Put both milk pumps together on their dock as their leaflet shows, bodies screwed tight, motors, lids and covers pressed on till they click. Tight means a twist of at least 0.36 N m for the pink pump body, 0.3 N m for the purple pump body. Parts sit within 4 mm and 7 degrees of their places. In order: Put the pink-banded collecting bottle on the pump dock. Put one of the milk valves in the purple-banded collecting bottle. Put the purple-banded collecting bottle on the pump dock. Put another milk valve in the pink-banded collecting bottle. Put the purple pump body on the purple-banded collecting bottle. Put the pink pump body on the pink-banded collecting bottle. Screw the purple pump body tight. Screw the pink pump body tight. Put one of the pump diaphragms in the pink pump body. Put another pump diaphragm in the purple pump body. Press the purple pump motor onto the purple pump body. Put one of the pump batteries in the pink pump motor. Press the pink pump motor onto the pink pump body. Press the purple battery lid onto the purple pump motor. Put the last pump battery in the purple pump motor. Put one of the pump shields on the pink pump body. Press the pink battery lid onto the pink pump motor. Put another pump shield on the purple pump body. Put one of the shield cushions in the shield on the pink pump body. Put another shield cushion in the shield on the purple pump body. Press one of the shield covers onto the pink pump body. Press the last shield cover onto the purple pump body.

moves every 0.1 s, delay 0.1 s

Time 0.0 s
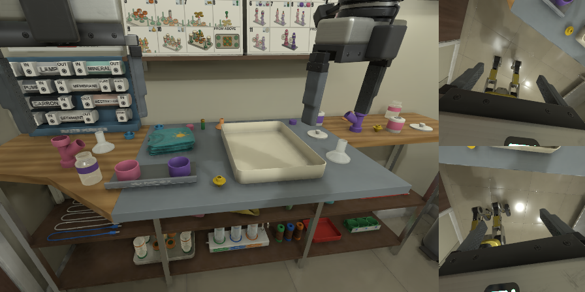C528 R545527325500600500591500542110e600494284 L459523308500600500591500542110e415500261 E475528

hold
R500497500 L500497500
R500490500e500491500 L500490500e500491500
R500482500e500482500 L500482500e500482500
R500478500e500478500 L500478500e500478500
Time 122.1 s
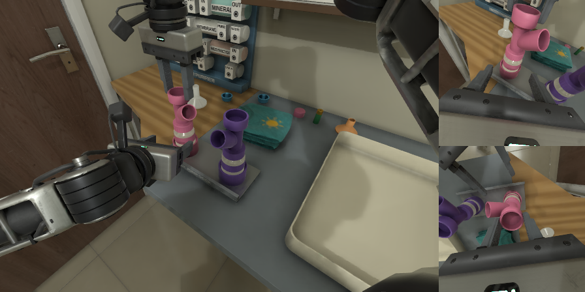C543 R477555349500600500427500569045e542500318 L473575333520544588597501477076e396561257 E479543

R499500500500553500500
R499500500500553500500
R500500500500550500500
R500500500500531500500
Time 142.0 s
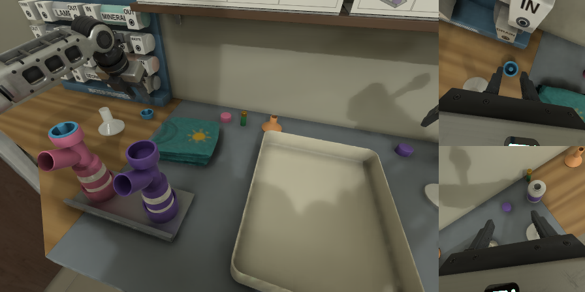C543 R623566330542577547575499434076e623514236 L439579389509591541598500479036e400541303 E515543

R549517504503508498500e502510500
R540514504502506498500e502514503
R529510503501505499500
R516505501
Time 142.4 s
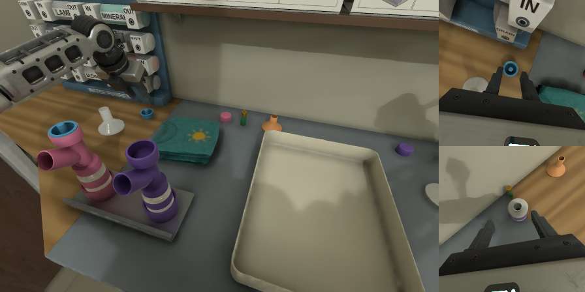C543 R643573332549575544568499426076e624519237 L439579389509591541598500479036e400541303 E515543

hold
R500499500501500500500
hold
R500500501 L500501500
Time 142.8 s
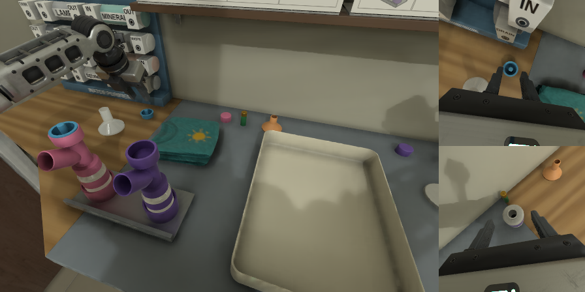C543 R646574332550574544566500425076e624519237 L439579389509591541598500479036e400541303 E515543

R504502504 L500505501
R508505508 L501511503
R510509509 L502517504
R509512507 L501521505
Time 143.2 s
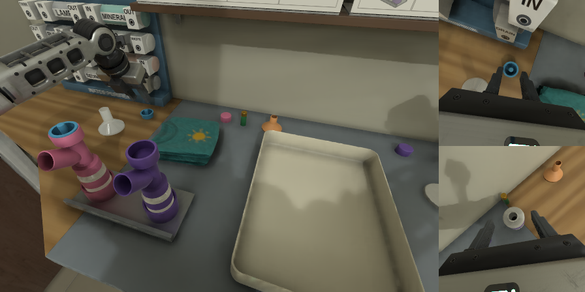C543 R648576334550574545567500425076e623520240 L439582389509591541598500479036e401542303 E515543

R505515504 L500520504
R502519502 L501517503500501501500
R500519501 L501512502
R500517500 L501508501500500500464
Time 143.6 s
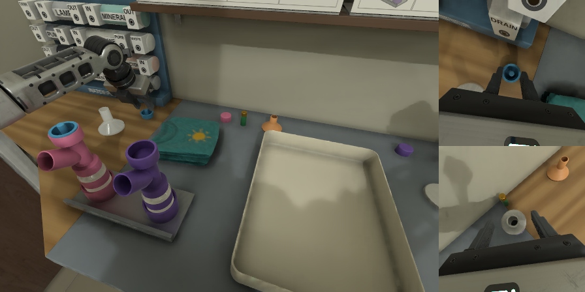C543 R650583336550575544566500425076e623522242 L440591391509591541598501478036e402545304 E515543

R500512500
R500507500501500500460
R500504500500500500460
R500501499500500500460
